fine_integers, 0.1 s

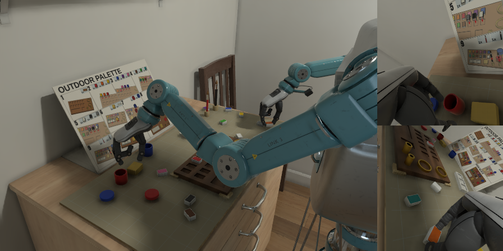R 381 -302 45, 0 0 -100, 73 69 0, 13, tips 15 26 124, 15 65 125, 7 44 70. L 615 246 85, 0 0 -100, -60 -80 0, 24, tips 15 -20 124, 15 -74 126, 6 -43 75. Base. Camera 88 742 554, 49 -75 -45, -84 -55 0
38093,-30203,4493,-12391,-28860,17,1347,1514,2615,12414,1500,6541,12517,666,4382,6971,61530,24570,8531,29795,-9848,-7,2418,1524,-1955,12420,1513,-7396,12570,621,-4350,7462,0,0,0

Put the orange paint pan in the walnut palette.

39236,-26056,5889,-13518,-28148,74,32,1627,4475,11915,1791,4863,11989,664,4380,6726,61538,24575,8519,29792,-9848,-8,2419,1537,-1918,12425,1493,-7419,12571,618,-4348,7471,2,0,0
